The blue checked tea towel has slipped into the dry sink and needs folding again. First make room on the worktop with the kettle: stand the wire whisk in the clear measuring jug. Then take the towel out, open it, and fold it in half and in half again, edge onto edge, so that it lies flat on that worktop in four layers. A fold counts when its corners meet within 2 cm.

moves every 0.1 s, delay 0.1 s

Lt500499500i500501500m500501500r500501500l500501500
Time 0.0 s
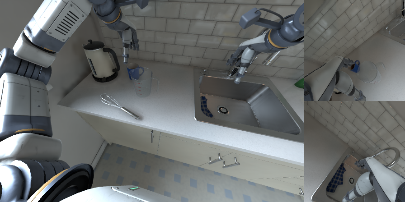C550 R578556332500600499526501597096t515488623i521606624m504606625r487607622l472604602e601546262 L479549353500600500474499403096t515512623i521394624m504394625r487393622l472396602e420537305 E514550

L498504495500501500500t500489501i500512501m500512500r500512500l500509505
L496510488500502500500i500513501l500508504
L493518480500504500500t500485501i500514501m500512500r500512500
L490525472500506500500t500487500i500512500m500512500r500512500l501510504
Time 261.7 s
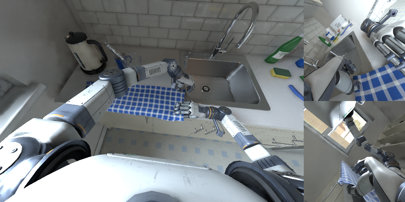C561 R536631300423563511438422509044t515516624i521576625m504575625r487576622l472580610e591593238 L549630338509600500400509502032t515477624i521429625m504430625r487429622l473427609e467569305 E507561

R501502500t500504500i500495500m500495500r500495500
Rt500504500i500495500m500495500r500495500l500496500
Rt500504500i500495500m500495500r500495500l500496500
Rt500504500i500495500m500495500r500495500
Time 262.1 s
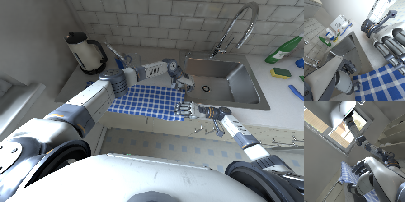C561 R536632300423563511438422509033t515521624i521569625m504569625r487570622l472576610e591593238 L549630338509600500400509502032t515477624i521429625m504430625r487429622l473427609e467569305 E507561

Rt500504500i500495500m500495500r500495500l500496500
Rt500504500i500495500m500495500r500495500l500496500
Rt500505500i500495500m500495500r500495500l500496500
Rt500505500i500495500m500495500r500495500l500495500
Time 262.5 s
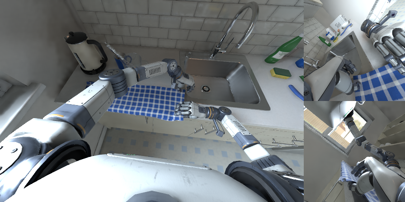C561 R536632300423563511438422509022t515525624i521563626m504563625r487564622l472571610e591593238 L549630338509600500400509502032t515477624i521429625m504430625r487429622l473427609e467569305 E507561

Rt500505500i500494500m500495500r500495500l500495500
Rt500505500i500494500m500495500r500495500l500494500
Rt500505500i500494500m500494500r500495500l500494500
Rt500505500i500494500m500494500r500495500l500494500
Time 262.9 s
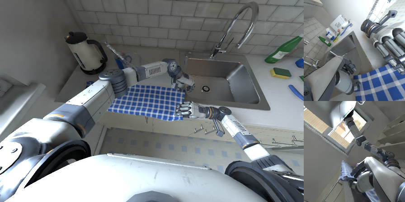C561 R536632300423563511438422509010t515531624i521557626m504557626r487557622l472565610e591593238 L549630338509600500400509502032t515477624i521429625m504430625r487429622l473427609e467569305 E507561

Rt500505500i500494500m500494500r500495500l500494500
Rt500505500i500494499m500494500r500495500l500494500
Rt500505500i500494499m500494500r500495500l500494500
Rt500506500r500495500l500494500
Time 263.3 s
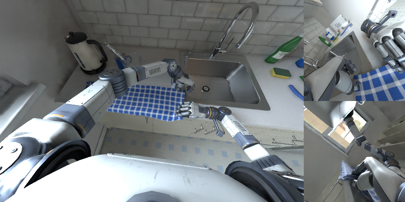C561 R536632300423563511438422509000t515535625i521551626m504550626r487551622l472557610e591593238 L549630338509600500400509502032t515477624i521429625m504430625r487429622l473427609e467569305 E507561

Rt500508500l501494500
Rt500510497i500495498m500496497l501494499
Rt502521493i499489496m501493496
Rt503530487i498484493m501491495
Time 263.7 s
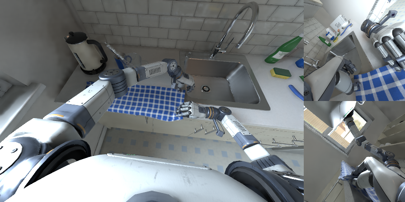C561 R536632300423563511438422509000t515535626i521549625m504549627r487547622l473550609e591593238 L549630338509600500400509502032t515477624i521429625m504430625r487429622l473427609e467569305 E507561

Rt503532486m501491495
hold
Ri498484493
hold
hold
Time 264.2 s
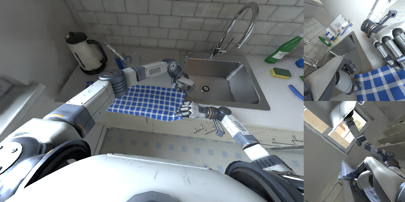C561 R536632300423563511438422509000t515537625i521549625m503547625r487547622l473549609e591593238 L549630338509600500400509502032t515477624i521429625m504430625r487429622l473427609e467569305 E507561

hold
hold
L501500498500498503500
L501501497500496506500
L502502496500496506500
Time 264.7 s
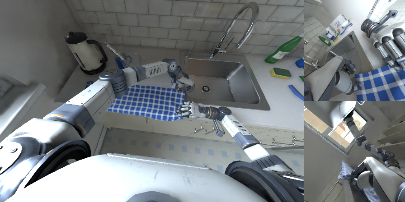C561 R536632300423563511438422509000t515537625i522549625m504546625r487547622l473549609e591593238 L549630337507600500400507501032t515477624i521429625m504430625r487429622l473427609e468569306 E507561

L501504496500497505500
L500507497
L500508499
L500506500
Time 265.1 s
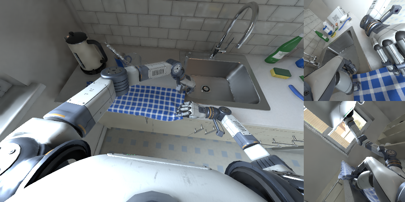C561 R536632300423563511438422509000t515537625i522549625m504546625r487547622l473549609e591593238 L550632336500600500400500497032t515477624i521429625m504430625r487429622l473427609e469568306 E507561

hold
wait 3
L500501500
L500502500
L500502500
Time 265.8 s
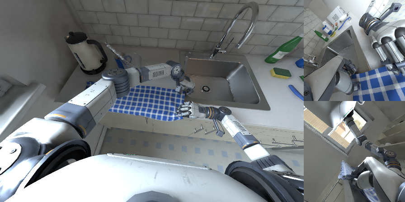C561 R536632300423563511438422509000t515537625i522549625m504546625r487547622l473549609e591593238 L550633336500600500400500497032t515477624i521429625m504430625r487429622l473427609e470569305 E507561

L500502500
L500503500
L500503500
Lt500495500i500504500m500505500r500506500l500504500
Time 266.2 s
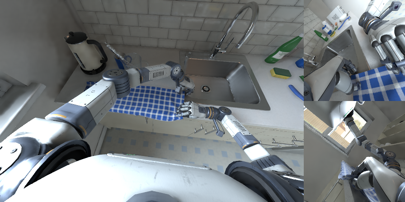C561 R536632300423563511438422509000t515537625i522549625m504546625r487547622l473549609e591593238 L549635336500600500400500497032t515477624i521429625m504430625r487429622l473427609e470569305 E507561

hold
Li500504500m500505500r500506500l500504500
Lt500496500i500504500m500506500r500506499l500505500
L500501500t500496500i500504500m500505500r500506500l500505500
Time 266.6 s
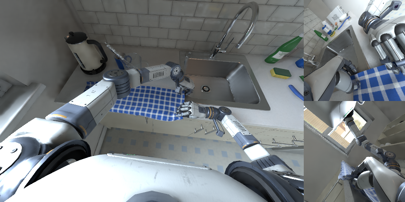C561 R536632300423563511438422509000t515537625i522549625m504546625r487547622l473549609e591593238 L549635336500600500400500497024t515473624i521433625m504435625r487435622l473431609e470569305 E507561

Lt500495500i500504500m500506500r500506500l500505500
Lt500495500i500504500m500506500r500505500l500506500
L501502500t500494500i500504501m500506500r500506500l500506500
L501503500t500493499i500504500m500506499r500506500l500506500
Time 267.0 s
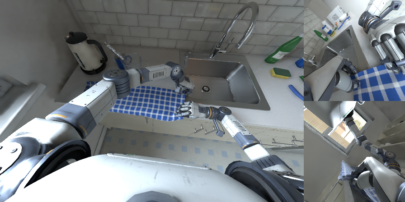C561 R536632300423563511438422509000t515537625i522549625m504546625r487547622l473549609e591593238 L549635336500600500400500497017t515471625i521438625m504441626r487442622l473437610e470569305 E507561

Lt500497499i500505500m500506500r500506500l500506500
Li500507500m500505500r500506500l500506500
Lm500505500r500506500l500506500
Li500506500m500505500l500506500
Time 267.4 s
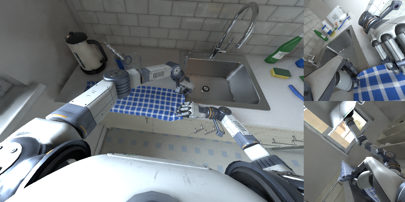C561 R536632300423563511438422509000t515537625i522549625m504546625r487547622l473549609e591593238 L550635336500600500400500497009t515469625i521443626m504448626r487449622l472444610e471569305 E507561

Li500507499l500505499
Lt500498500m500501500
Lt501488498i500506498m501503498
Lt502479494i499508497m501505497
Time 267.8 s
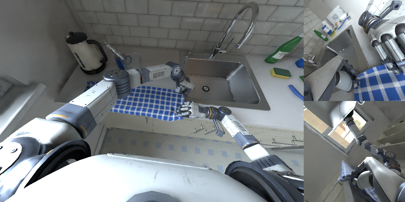C561 R536632300423563511438422509000t515537625i522549625m504546625r487547622l473549609e591593238 L550635336500600500400500497004t515470625i521451625m504452626r487453622l472451609e471569305 E507561

Lt502474491i499511495m501508496
Lt502475491i498512495
Li498512495
L499503500
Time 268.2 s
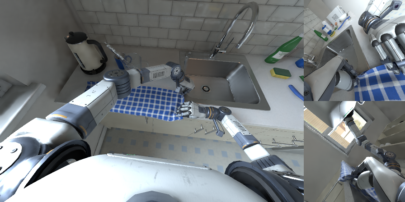C561 R536632300423563511438422509000t515537625i522549625m504546625r487547622l473549609e591593238 L550635336500600500400500497000t515466624i521452625m504452626r487453622l472451609e471569305 E507561

Lt503476491i501513495
hold
hold
R503494500499500498500 L499494500
R506488500499501496500 L499486499500500499500
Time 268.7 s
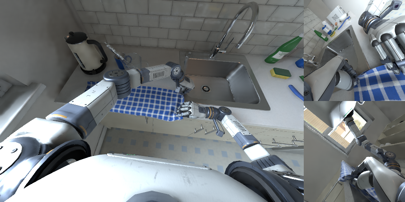C561 R536632300423563511438422509000t515537625i522549625m504546625r487547622l473549609e591593238 L550635336500600500400500497000t515465624i519451625m504452626r487453622l472451609e471569305 E507561

R506485500499501495500 L500480500500500498500
R505483499499500495500 L500477500500500498500
R506480500499500495500 L500475500500501498500
R505476500499501494500e516479495 L500472500500501498500
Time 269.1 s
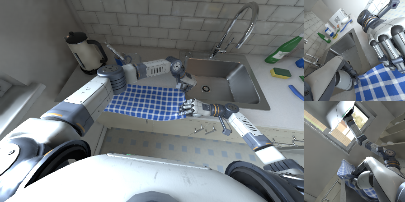C561 R540623300429570510431428511000t515537625i522549625m504546625r487547622l473549609e597586235 L549624336503600501400503498000t515465624i519451625m504452626r487453622l472451609e466565307 E507561

R503472500499501493500e518476496 L500469500499500497500
R502468500499501493500e517475496 L499465501499500497500
R502467500499501493500e515475497 L499465500500500497500
R502466500499501493500e514473499 L499464500500500497500
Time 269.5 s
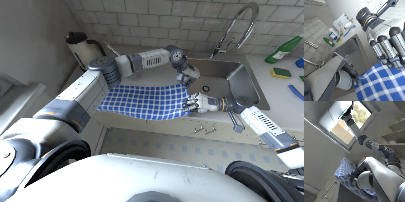C561 R541612300436576510425436513000t515537625i522549625m504546625r487547622l473549609e603578233 L550611336507600500400507498000t515465624i519451625m504452626r487453622l472451609e463561309 E507561

R501467500499501493500 L499466500500501497500
R501466501499501493500 L499464501500501497500
R501467501498501493500 L499466500500500498500e495483503
R502466501499501493500 L499465500500500497500e494481503
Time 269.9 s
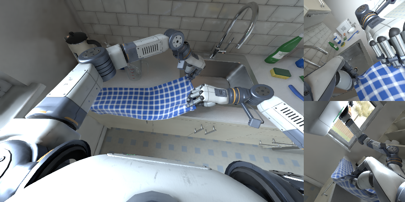C561 R542596300447584509417446516000t515537625i522549625m504546625r487547622l473549609e610564234 L549594336512599500401512498000t515465624i519451625m504452626r487453622l472451609e459552311 E507561

R502466500499501493500 L499465500500500497500
R501467500499501493500 L500465500499501497500
R501472500499500494500 L500470500499501498500
R501477501499500495500 L500476500500500498500
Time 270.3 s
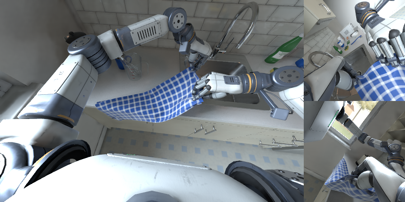C561 R543583300455589509413454517000t515538625i522549625m504546625r487547622l473549609e611558234 L549581336516599500401516499000t515465624i519451625m504452626r487453622l472451609e458547312 E507561

R500488501499500497500 L500487500
R500497500
hold
L500500500
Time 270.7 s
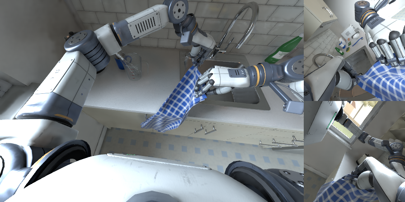C561 R543578300459591508411458518000t515538625i522549625m504546625r487547622l473549609e611557236 L549576336517599500401517499000t515465624i519451625m504453626r487453622l472451609e457544312 E507561

hold
hold
hold
hold
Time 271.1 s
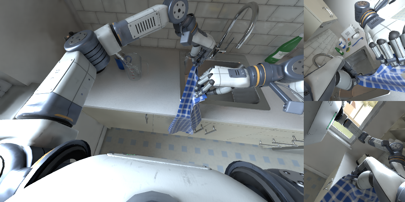C561 R543578300458591508411458518000t515538625i522549625m504546625r487547622l473549609e611557236 L549576336517599500401517499000t515465624i519451625m504453626r487453622l472451609e457544312 E507561

hold
hold
hold
hold
